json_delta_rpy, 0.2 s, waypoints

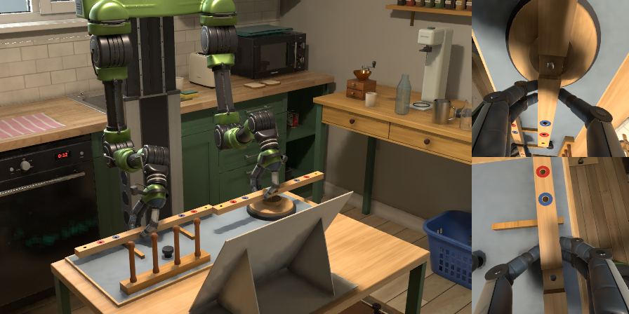R 503 -340 40, 5 -50 -87, -99 -11 0, 23, tips 0 -20 144, 12 20 147, -12 20 146. L 568 80 89, 0 -22 -98, 99 10 -2, 24, tips 0 18 145, 12 -23 145, -12 -23 146. Base. Camera 1964 -979 847, -78 53 -34, 56 83 0

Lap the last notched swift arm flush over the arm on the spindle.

{"right": {"position": {"x": 0.0, "y": 0.0, "z": 20.0}, "rotation": {"roll": -0.3, "pitch": 0.0, "yaw": 0.5}, "grip": 0.07, "thumb": {"thumb_x": 0.0, "thumb_y": 28.2, "thumb_z": -14.6}, "index": {"index_x": 0.0, "index_y": -25.3, "index_z": -10.1}, "middle": {"middle_x": 0.0, "middle_y": -23.7, "middle_z": -10.5}}, "left": {"position": {"x": -0.9, "y": 0.2, "z": 1.0}, "rotation": {"roll": 0.4, "pitch": 0.8, "yaw": -0.1}, "grip": 0.08, "thumb": {"thumb_x": 0.0, "thumb_y": -24.9, "thumb_z": -11.6}, "index": {"index_x": 0.0, "index_y": 25.1, "index_z": -11.3}, "middle": {"middle_x": 0.0, "middle_y": 23.7, "middle_z": -8.8}}, "base": {"forward": 0.2, "left": 0.4, "turn_left": 0.0}}
